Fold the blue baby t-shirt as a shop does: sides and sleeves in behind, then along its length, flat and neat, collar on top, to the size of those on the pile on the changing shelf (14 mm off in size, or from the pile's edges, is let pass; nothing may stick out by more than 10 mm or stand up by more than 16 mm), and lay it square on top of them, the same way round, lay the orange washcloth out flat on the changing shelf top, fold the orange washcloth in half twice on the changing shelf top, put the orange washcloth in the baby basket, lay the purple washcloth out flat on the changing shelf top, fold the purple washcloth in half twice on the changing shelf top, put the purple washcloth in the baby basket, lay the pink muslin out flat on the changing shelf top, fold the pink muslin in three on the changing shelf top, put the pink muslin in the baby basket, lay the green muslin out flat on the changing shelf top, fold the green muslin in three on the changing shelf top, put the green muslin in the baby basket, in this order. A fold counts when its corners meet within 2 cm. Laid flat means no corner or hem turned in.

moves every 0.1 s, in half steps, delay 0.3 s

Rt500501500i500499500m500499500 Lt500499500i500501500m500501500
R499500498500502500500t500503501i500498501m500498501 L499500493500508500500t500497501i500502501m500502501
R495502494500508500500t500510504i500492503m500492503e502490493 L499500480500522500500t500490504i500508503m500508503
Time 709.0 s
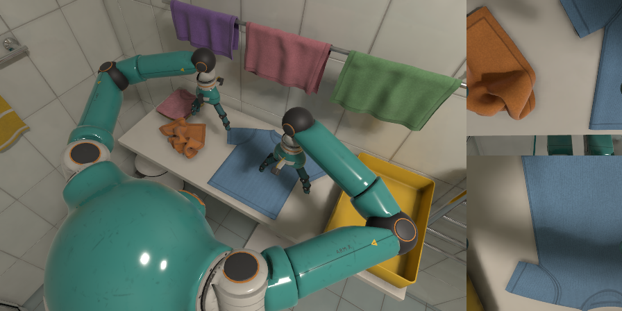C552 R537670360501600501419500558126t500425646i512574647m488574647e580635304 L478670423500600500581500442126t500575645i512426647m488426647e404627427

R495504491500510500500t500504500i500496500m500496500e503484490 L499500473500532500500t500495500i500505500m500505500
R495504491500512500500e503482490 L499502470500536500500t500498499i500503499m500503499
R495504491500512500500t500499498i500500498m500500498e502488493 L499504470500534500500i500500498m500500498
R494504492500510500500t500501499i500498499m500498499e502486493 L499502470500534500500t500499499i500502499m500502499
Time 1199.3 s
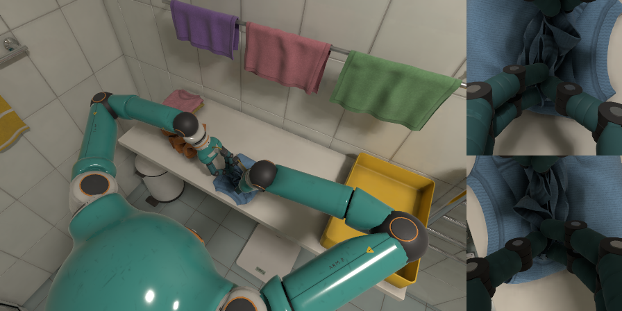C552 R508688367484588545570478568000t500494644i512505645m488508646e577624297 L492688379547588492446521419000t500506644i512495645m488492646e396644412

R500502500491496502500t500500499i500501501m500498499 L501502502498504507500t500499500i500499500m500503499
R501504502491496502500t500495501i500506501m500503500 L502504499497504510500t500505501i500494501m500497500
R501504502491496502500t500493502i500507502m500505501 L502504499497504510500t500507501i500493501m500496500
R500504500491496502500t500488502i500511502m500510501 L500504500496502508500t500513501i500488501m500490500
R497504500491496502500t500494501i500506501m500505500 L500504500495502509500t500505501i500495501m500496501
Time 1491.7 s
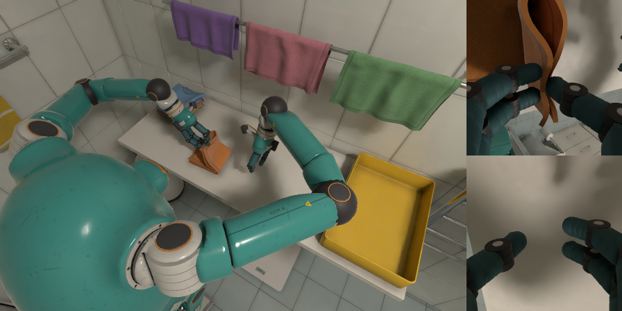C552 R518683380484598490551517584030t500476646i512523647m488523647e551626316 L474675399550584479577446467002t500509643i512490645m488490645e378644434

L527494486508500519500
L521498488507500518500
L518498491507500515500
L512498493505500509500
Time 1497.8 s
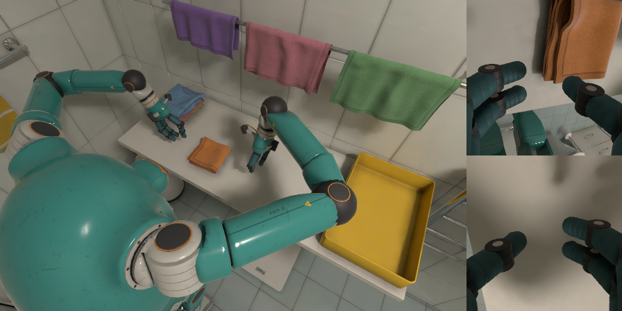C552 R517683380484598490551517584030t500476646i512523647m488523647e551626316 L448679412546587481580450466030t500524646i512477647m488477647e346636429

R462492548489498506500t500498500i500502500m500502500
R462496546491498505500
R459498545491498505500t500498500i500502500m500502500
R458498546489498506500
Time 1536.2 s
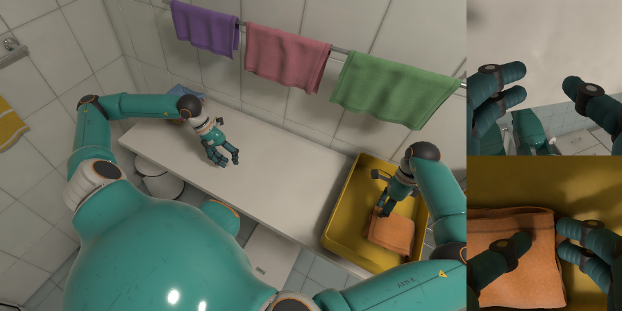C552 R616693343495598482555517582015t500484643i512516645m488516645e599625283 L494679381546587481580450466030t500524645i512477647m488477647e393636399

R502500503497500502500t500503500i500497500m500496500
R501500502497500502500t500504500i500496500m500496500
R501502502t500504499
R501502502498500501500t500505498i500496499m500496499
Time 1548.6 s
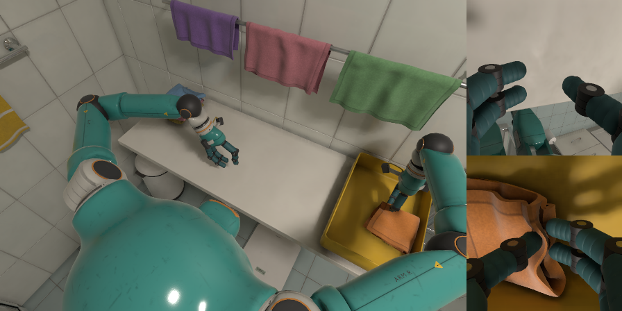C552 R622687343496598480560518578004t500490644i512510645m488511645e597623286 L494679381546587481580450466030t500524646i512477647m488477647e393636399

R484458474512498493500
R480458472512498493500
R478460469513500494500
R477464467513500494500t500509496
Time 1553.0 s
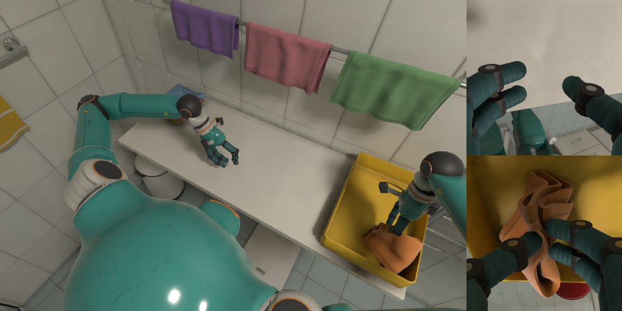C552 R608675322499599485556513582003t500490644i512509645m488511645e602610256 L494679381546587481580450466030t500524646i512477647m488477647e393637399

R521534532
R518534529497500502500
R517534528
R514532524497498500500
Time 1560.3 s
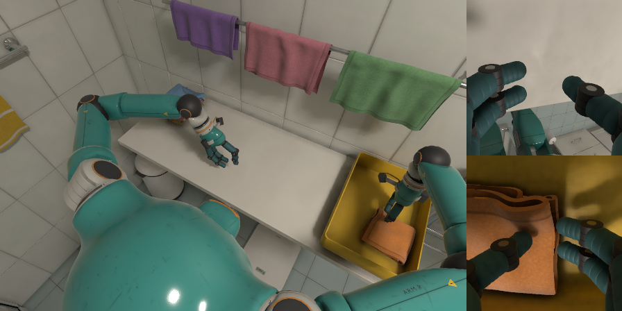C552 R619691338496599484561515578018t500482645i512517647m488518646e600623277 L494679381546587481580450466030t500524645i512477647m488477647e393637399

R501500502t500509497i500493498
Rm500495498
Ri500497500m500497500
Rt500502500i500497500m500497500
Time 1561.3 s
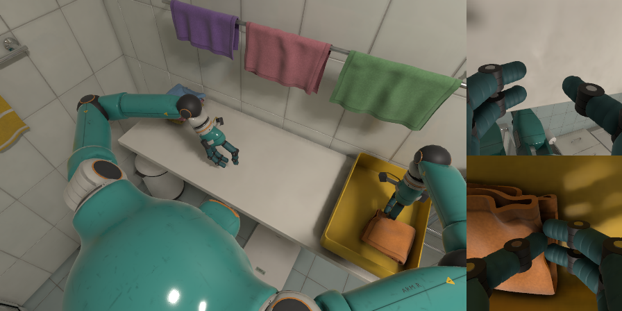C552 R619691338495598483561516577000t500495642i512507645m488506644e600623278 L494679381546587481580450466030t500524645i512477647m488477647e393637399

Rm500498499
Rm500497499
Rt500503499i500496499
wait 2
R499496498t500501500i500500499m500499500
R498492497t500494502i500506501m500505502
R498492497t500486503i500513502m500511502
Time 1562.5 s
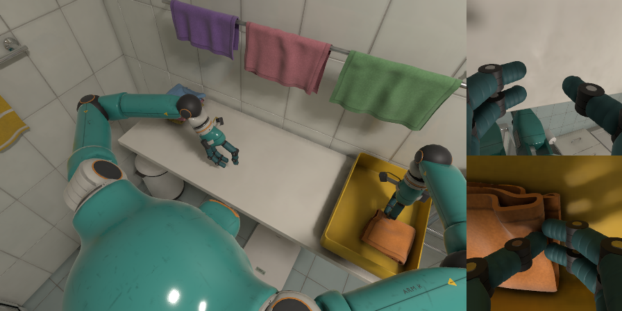C552 R619690338495598483561516577001t500491644i512509646m488509646e600622278 L494679381546587481580450466030t500524646i512477647m488477647e393637399

R500510500t500497500
R500512500
R500512500t500502500i500498500m500498500
R500508500i500497499m500497499
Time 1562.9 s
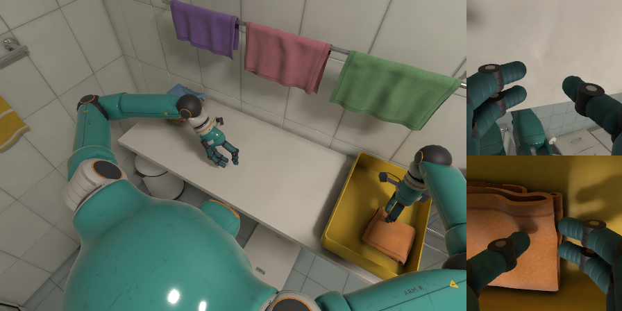C552 R619690338496599484561515578025t500479645i512520647m488520647e600622277 L494679381546587481580450466030t500524646i512477647m488477647e393637399

R501504502i500497500m500497500
R501500502498500501500
R501500502t500505498i500496499m500496499
R501500502498500501500t500510497i500493498m500492498
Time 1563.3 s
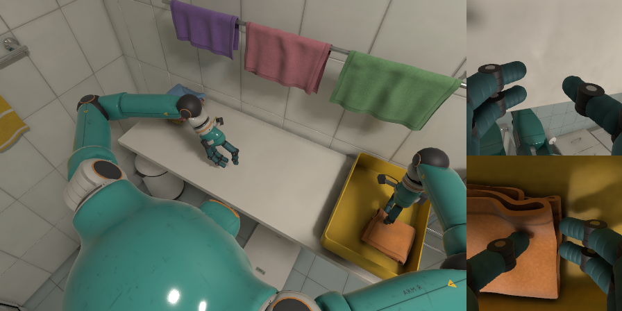C552 R619693338496599483561515578024t500479645i512520646m488520646e600623277 L494679381546587481580450466030t500524645i512477647m488477647e393637399

R501500502498500501500t500510497i500493498
R501500502498500501500t500507498i500494498m500494498
R500500500498500501500t500505499i500495499m500495499
hold
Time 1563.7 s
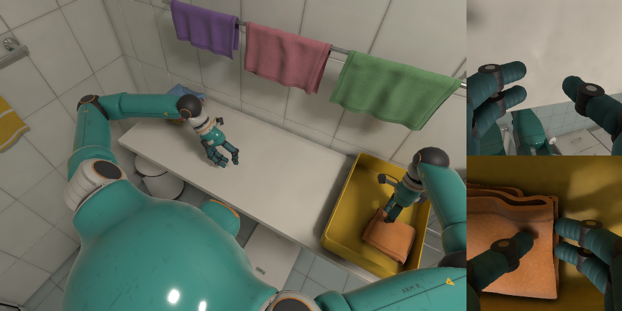C552 R619693338495598482561517577011t500486643i512514645m488514645e600624278 L494679381546587481580450466030t500524646i512477647m488477647e393637399

Rt500503500i500497500m500497500
Rt500504499i500496499m500496499
hold
Rt500505499i500496499m500496499
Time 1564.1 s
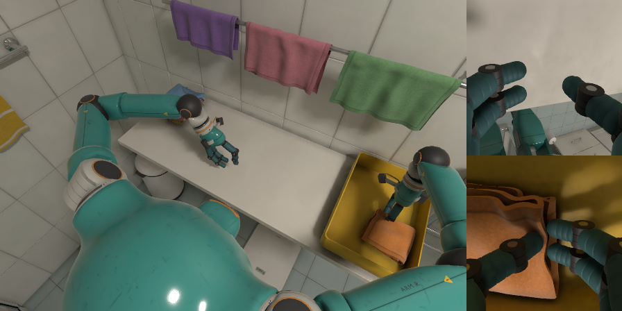C552 R619693338494598482561518577001t500491643i512510645m488509645e600624279 L494679381546587481580450466030t500524645i512477647m488477647e393637399

hold
Rt500505498i500495499m500496499
Rt500505498m500495499
Ri500494498m500494498
Rt500506498
Ri500494498
hold
Rm500494498
Rt500507497
R500490500502498499500i500493498
R499478498502498496500
R496470495502498496500
R497468492503498498500e503474485
R497468492503498498500
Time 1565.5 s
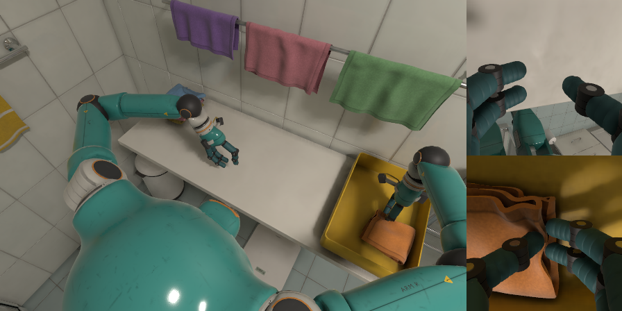C552 R619691338495598482560517578000t500491644i512509646m488508646e600622278 L494679381546587480580450466030t500524646i512477647m488477647e393637399

R494466492503498498500m500494498
R491466489505498496500
R492460486509500495500
R489458483511500494500t500508497
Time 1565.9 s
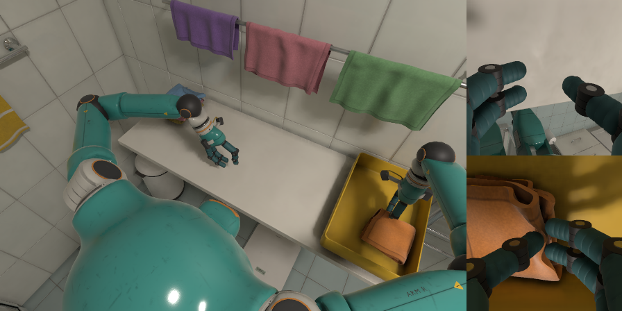C552 R618685337498599484560514579000t500491644i512509646m488508646e601618275 L494679381546587481579450465030t500524646i512477647m488477647e393636399

R487458480511498494500
R484460480511498494500i500493497
R484464477511498494500m500493497
R483468475509498495500
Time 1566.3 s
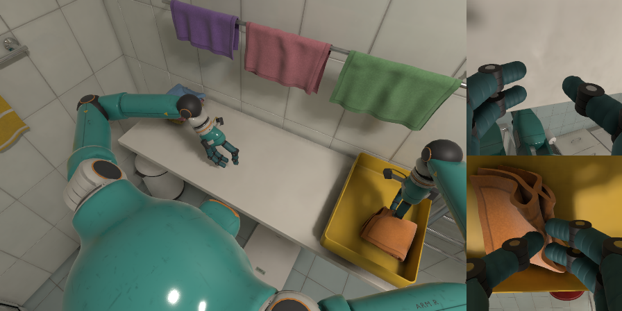C552 R616676334502600491560506580000t500491644i512509646m488508646e602612265 L494679381546587480580450466030t500524646i512477647m488477647e393636399

R483472475508498497500
R482474474506498495500
R483476472506496495500
R483480472508496497500
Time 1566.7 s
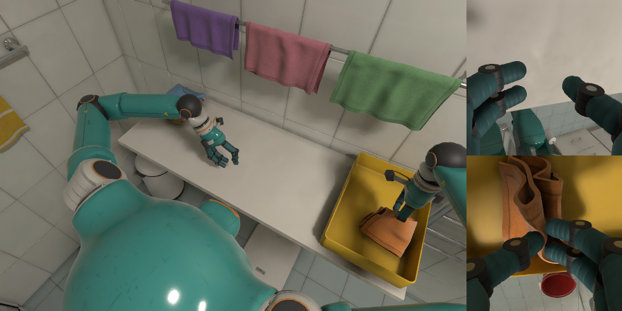C552 R612669329507600498558497581000t500492644i512509646m488507646e601608255 L494679381546587480580450466030t500524646i512477647m488477647e393636399

R482486474508498497500i500493498
R483492475506498498500t500507497
R484496477503500498500
R485498478503500498500t500508497i500492497
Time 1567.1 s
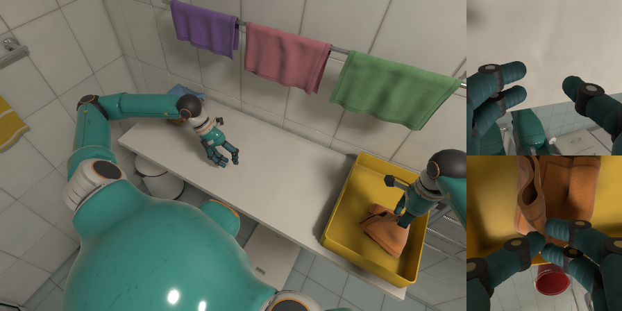C552 R609664323511599504556491582000t500492644i512509646m488504644e600605246 L494679381546587480580450466030t500524646i512477647m488477647e393636399

R488498479503500498500
R488498479504500499500
R488498482504500499500t500508496
R489498480503500498500m500496499
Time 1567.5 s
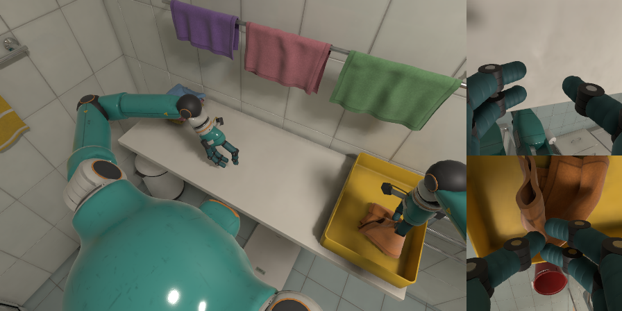C552 R606663319513599507556487582000t500492644i512509646m488504644e599604241 L494679381546587480580450466030t500524646i512477647m488477647e393636399

R492500483503500498500
R494500489
hold
Ri500491497
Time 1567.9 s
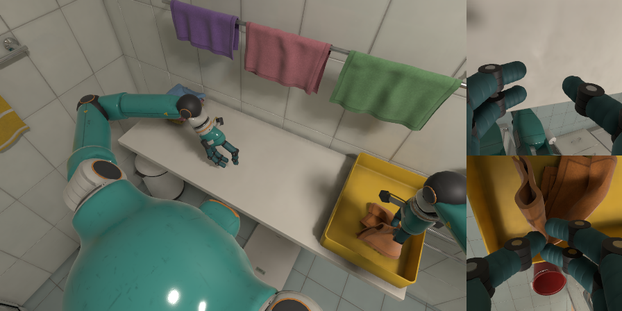C552 R603663314515598510555483582000t500493644i512509646m488503644e596602234 L494679381546587481580450466030t500524645i512477647m488477647e393636399

R501500502500500500500
hold
R500500500t500508496
hold
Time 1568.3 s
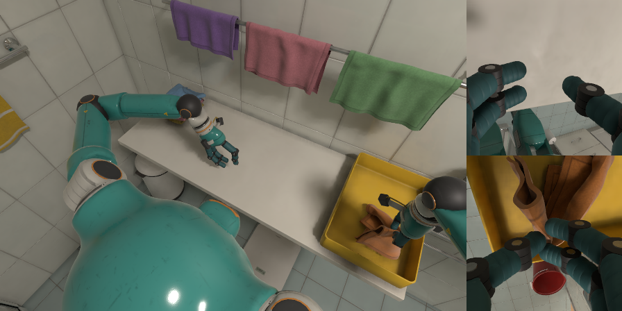C552 R602663313515598511555483582000t500493644i512509646m488502644e596602233 L494679381546587481580450466030t500524646i512477647m488477647e393636399

hold
hold
hold
hold
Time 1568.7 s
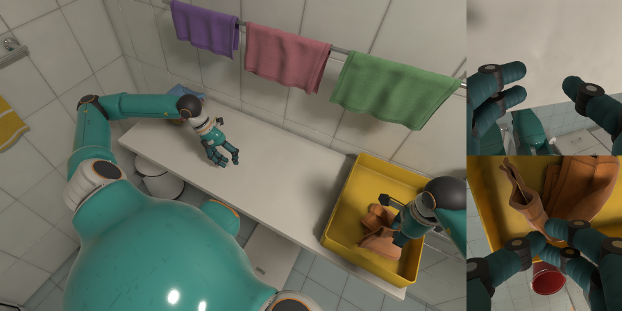C552 R603663313515598511555483582000t500493644i512509646m488502644e596602233 L494679381546587481580450466030t500524646i512477647m488477647e393636399

R504530492500502503500
R510558484498504504500
R512566483498504504500
R511558488498504504500
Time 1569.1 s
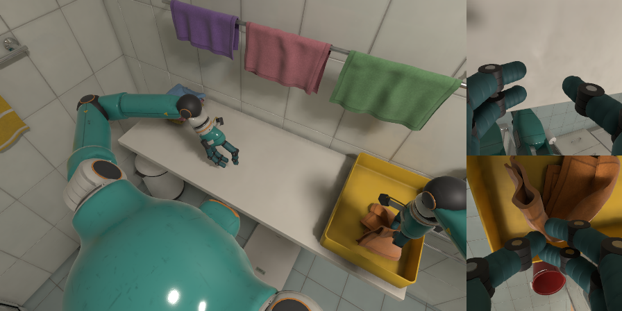C552 R603663313515598511555483581000t500493644i512509646m488502644e596602233 L494679381546587481580450466030t500524645i512477647m488477647e393636399

R508554491498502504500
R506550495495502504500
R506544498495502504500
R506538498495502504500e507508518
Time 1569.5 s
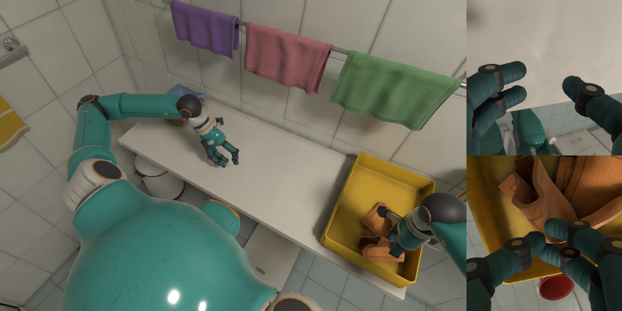C552 R605677310512599509558486580000t500493644i512508646m488502644e597606232 L494679381546587481580450466030t500524645i512477647m488477647e393636399

R506530498494502502500
R503520500496502501500
Rt500505498i500494498m500501500
Rt500499500i500499500m500506502
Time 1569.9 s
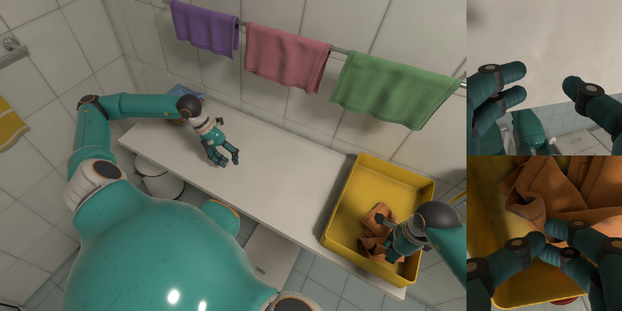C552 R606686309509600505560491580000t500493644i512508646m488501644e598608236 L494679381546587480580450466030t500524645i512477647m488477647e393637399

R500500500t500495501i500503500m500510502
Rt500495501m500509502
Rt500495501i500504500m500507502
Rt500495500i500504500m500508501
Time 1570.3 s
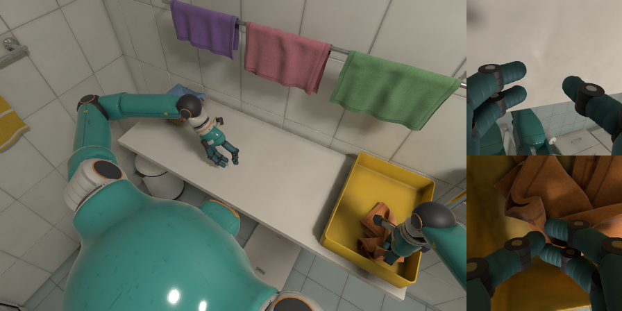C552 R606688309509600503560492579000t500492645i512508646m488503645e599608236 L494679381546587481580450466030t500524646i512477647m488477647e393637399

Rt500496500i500504500m500508501
Rm500507500
Rm500505500
Rt500496500i500504500
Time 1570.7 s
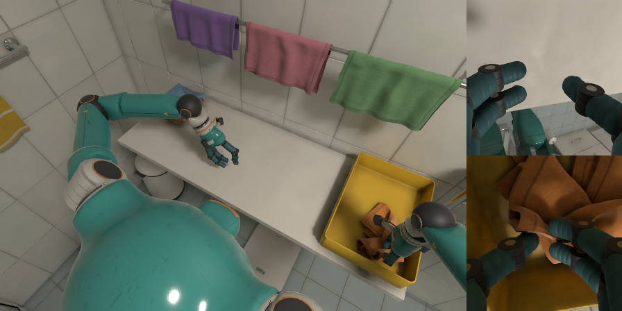C552 R606688309509600503560492579009t500486646i512512646m488512647e599608236 L494679381546587481580450466030t500524645i512477647m488477647e393637399

Ri500504500m500501500
hold
hold
R500496500t500499500i500501500
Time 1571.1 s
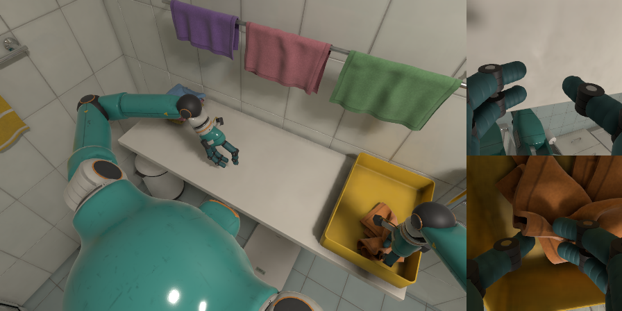C552 R606688309509600503560492579017t500483645i512516646m488519647e599608236 L494679381546587481580450466030t500524646i512477647m488477647e393637399

R498476504503510500500
R496454508506518501500t500499500i500501500m500501500
R492442512504522499500
R490446516504524499500
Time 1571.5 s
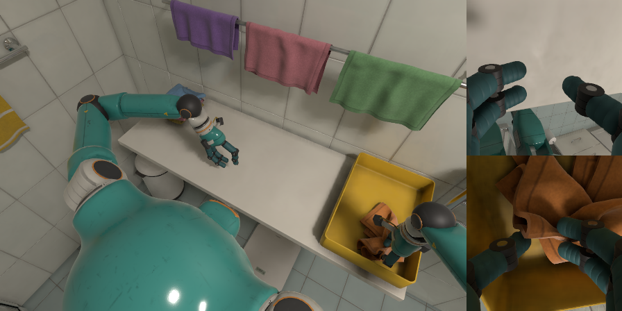C552 R606688309509600503560492579022t500480645i512519646m488519647e599608236 L494679381546587481580450466030t500524646i512477647m488477647e393637399

R491466517503530500500
R492488519503534500500t500499500i500501500
R493500521503536500500
R492502522501536502500i500501500m500501500
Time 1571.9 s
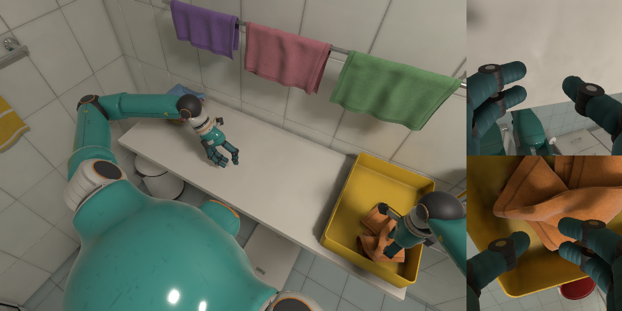C552 R605677312510599506572489569023t500479645i512520647m488520647e598606235 L494679381546587481580450466030t500524646i512477647m488477647e393637399

R492502522501536502500
R493502523503536500500
R493502523503536500500
R494504525501536502500t500499500i500501500
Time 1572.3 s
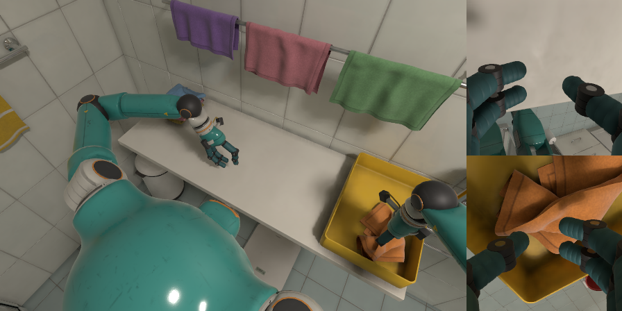C552 R603676317511599505589488545025t500478645i512520647m488520647e600607241 L494679381546587481580450466030t500524646i512477647m488477647e393637399

R493504526501536502500
R491506527500536500500e505502535
R492508529502536499500
R494510531503536500500m500501500
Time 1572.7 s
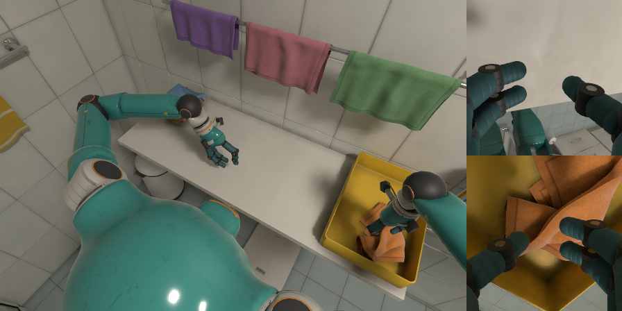C552 R602676321512599503597488522026t500478646i512521647m488521647e601609246 L494679381546587481580450466030t500524646i512477647m488477647e393637399

R495512532503536500500
R494512531501532502500
R495508519500520500500
hold
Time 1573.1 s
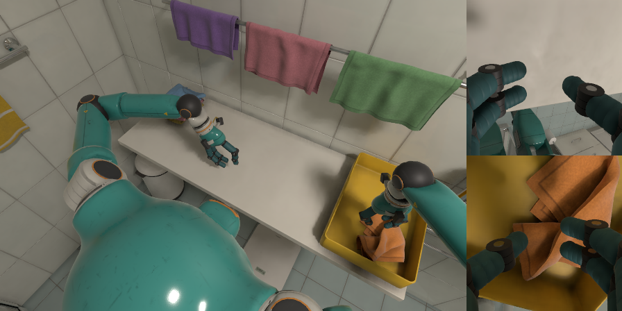C552 R600678328512599501599488491027t500477646i512521647m488521647e602611256 L494679381546587481580450466030t500524646i512477647m488477647e393637399

hold
hold
R506520508500504500500m500499500
R510542515499508498500t500501500i500499500
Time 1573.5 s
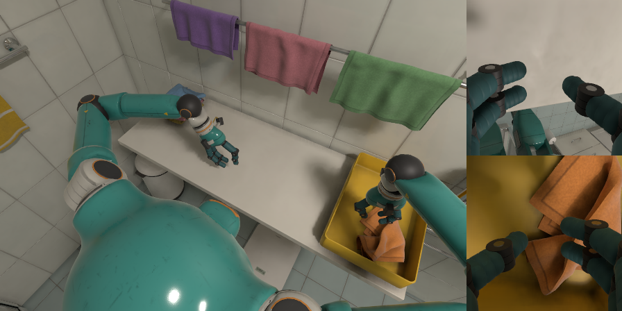C552 R600679332513599500597488479027t500477646i512521647m488522647e602612259 L494679381546587481580450466030t500524646i512477647m488477647e393637399

R510548515496510498500
R508542514495510497500m500499500
R507536509496510495500t500504499i500497499m500496499
R504532505498510497500t500501500i500499500m500499500
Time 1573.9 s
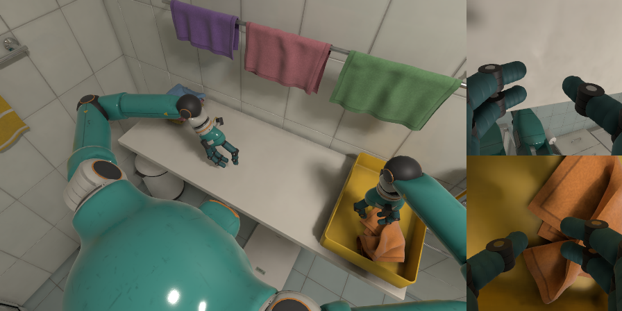C552 R601685333513599499596487476026t500478646i512521647m488521647e602615263 L494679381546587481580450466030t500524646i512477647m488477647e393637399

R502528503
R500524503
R500518500
R500514500
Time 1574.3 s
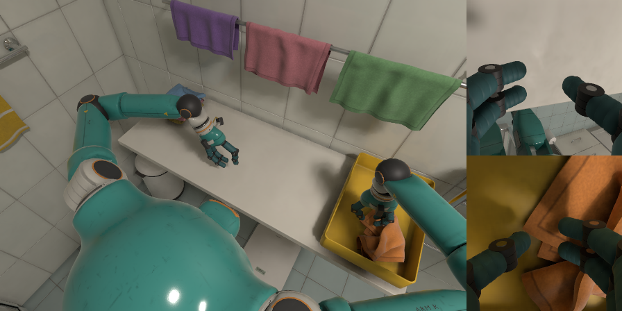C552 R602692335515599495594484469022t500480645i512520646m488519646e602619266 L494679381546587481580450466030t500524646i512477647m488477647e393637399

R500510500
hold
hold
R502502499
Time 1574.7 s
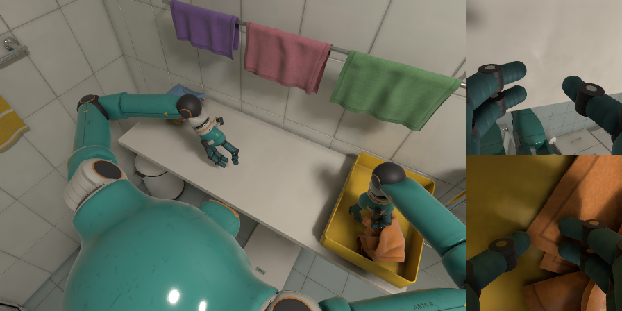C552 R602696335515599495594484469023t500480645i512520647m488519647e602620267 L494679381546587481580450466030t500524645i512477647m488477647e393637399

R503502498t500505499i500496499m500496499
R503504498t500509497i500493498m500492498
R504504499t500512495i500490497m500490497
R504502499t500510496m500491497
R503502498i500494498
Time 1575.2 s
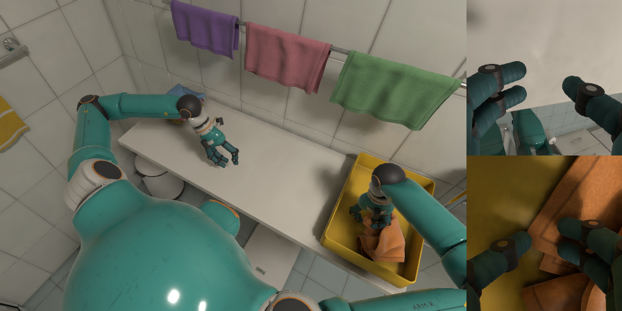C552 R603696335516599495594484469015t500484644i512517646m488517646e602620267 L494679381546587480580450466030t500524646i512477647m488477647e393637399

R503502498i500496499m500495499
Rt500503500
R504500499i500497500
R504502499t500504499i500497500m500496499
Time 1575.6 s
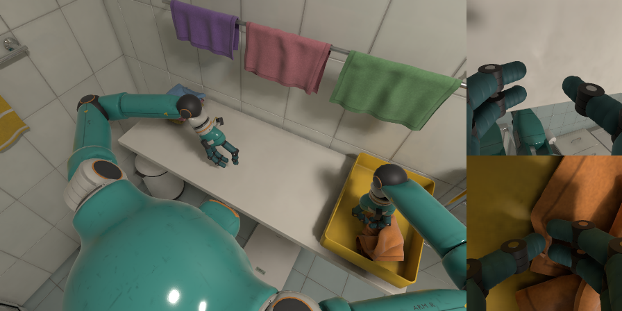C552 R604696335515599495594484469000t500492641i512509643m488510644e602620266 L494679381546587481580450466030t500524646i512477647m488477647e393637399

R504502499t500505499i500496500m500495499
R504502499
Rm500495499
Rt500506498i500496499m500494499
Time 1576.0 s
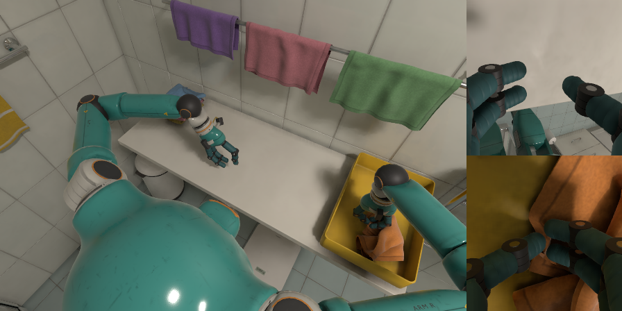C552 R604696335515599495594484469000t500493642i512508644m488509644e602620266 L494679381546587481580450466030t500524646i512477647m488477647e393637399

hold
Rt500507497m500494498
Ri500496499m500493498
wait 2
R500490500t500508497
R498478501
R498470501i500497499
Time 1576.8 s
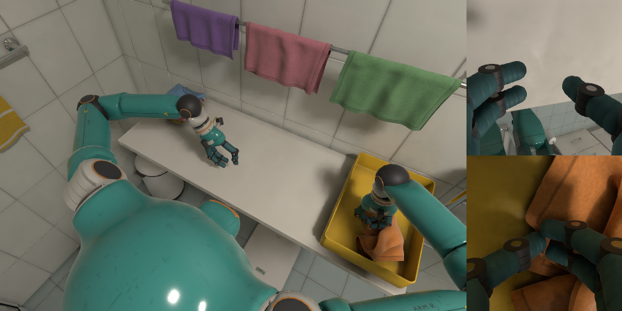C552 R605696335515599495594484469000t500493643i512505644m488508645e602620266 L494679381546587481580450466030t500524645i512477647m488477647e393637399

R498468501t500507497i500497499m500492497
R497468502t500507497m500491497
R497470502
R498482501t500508497i500497499
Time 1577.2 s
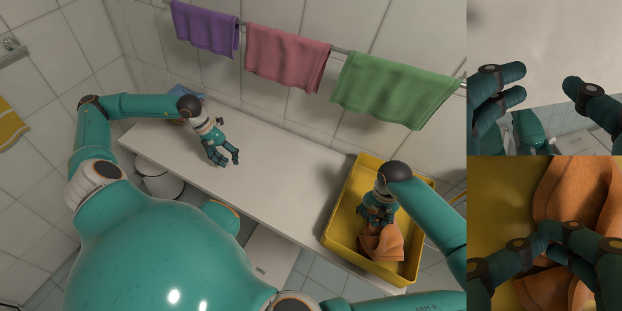C552 R604691335515599495594484469000t500494643i512503644m488508646e602618265 L494679381546587481580450466030t500524646i512477647m488477647e393637399

R500494500
Rt500508496m500490496
Rt500508496i500496499
R500496500500498500500
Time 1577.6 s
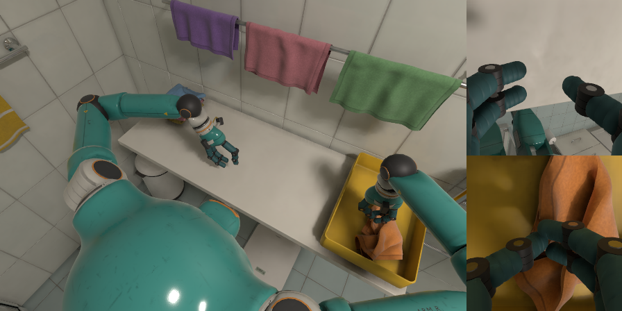C552 R604687335515599495594484469000t500495644i512503644m488508646e602616265 L494679381546587481580450466030t500524646i512477647m488477647e393637399

R498476497506490501500
R495454494512480503500t500509496i500496498e498470463
R494440492515474503500
R494438492514474504500
R494440492513474507500
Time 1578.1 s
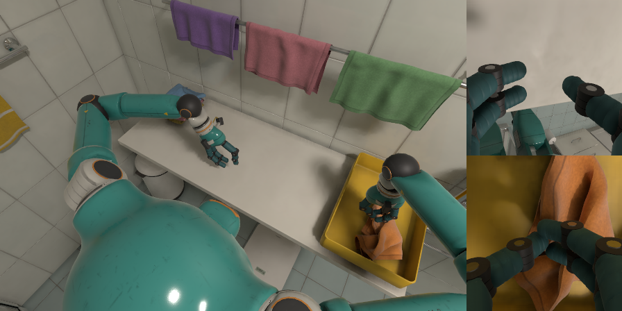C552 R603683335515599499595485474000t500495644i512503644m488508646e602615264 L494679381546587480580450466030t500524646i512477647m488477647e393637399

R495434494514474504500
R495432494513474497500
R493432495512472493500
R493430495511472491500m500490496
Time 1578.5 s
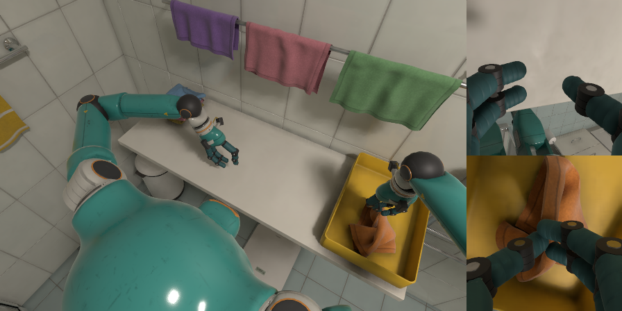C552 R602668333510599513599491494000t500495644i512502644m488508646e601607252 L495679381546587480580450466030t500524646i512477647m488477647e393636399

R493428495510472490500
R495426494511474488500m500490496
R495424494511474488500
R493422495510472490500
